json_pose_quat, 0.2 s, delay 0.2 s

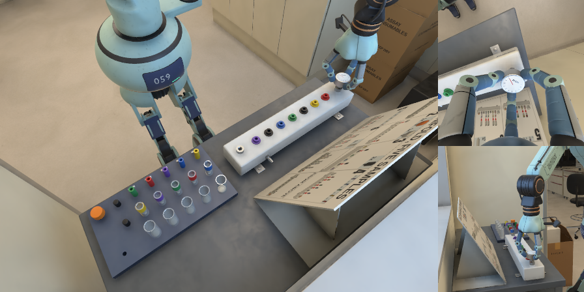R 465 365 81, 0 0 -100, 76 65 0, 34, tips 0 -22 145, 23 14 146, -21 14 146. Base. Camera 746 -204 592, -48 27 -83, 56 83 -5
{"arm": {"position": [0.465, 0.365, 0.081], "rotation": [0.001, -0.419, -0.908, -0.002], "gripper": 0.034, "thumb": [0.000, -0.022, 0.145], "index": [0.023, 0.014, 0.146], "middle": [-0.021, 0.014, 0.146]}, "base": [0.000, 0.000, 0.000]}

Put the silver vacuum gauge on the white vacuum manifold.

{"arm": {"position": [0.464, 0.367, 0.080], "rotation": [0.001, -0.744, -0.668, -0.002], "gripper": 0.019, "thumb": [0.000, 0.006, 0.129], "index": [-0.017, -0.006, 0.117], "middle": [0.018, -0.006, 0.118]}}
